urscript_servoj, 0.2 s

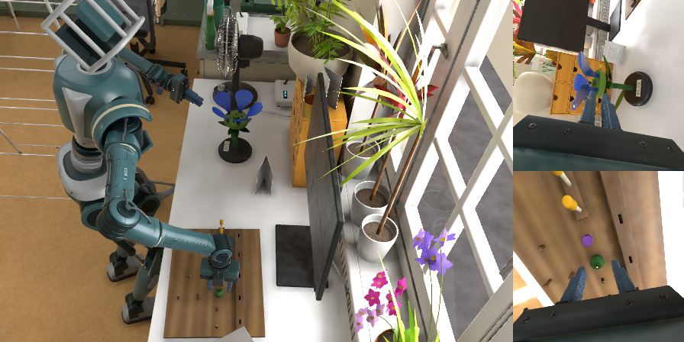R joints 85 112 -120 100 -94 56 -71, 187 -589 793, 0 1 -100, 86 -51 0, 46. L joints 27 69 -60 129 -149 3 -65, 401 109 946, 54 -80 -24, -14 20 -97, 11. Torso joints 396. Base. Camera -127 -1315 2111, 35 61 -71, 89 -44 6
servoj([1.4909, 1.9617, -2.0909, 1.7474, -1.6462, 0.9836, -1.2335]) # right
rq_move(148) # right
servoj([0.4742, 1.2118, -1.0520, 2.2501, -2.5932, 0.0572, -1.1429]) # left
rq_move(229) # left
set_torso([0.396])
set_base([0.000, 0.000, 0.0000])

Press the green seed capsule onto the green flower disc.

servoj([1.4866, 1.9483, -2.1145, 1.7397, -1.6482, 0.9547, -1.2242]) # right
servoj([0.4724, 1.2116, -1.0518, 2.2487, -2.5943, 0.0562, -1.1434]) # left
set_base([0.000, 0.000, -0.0002])
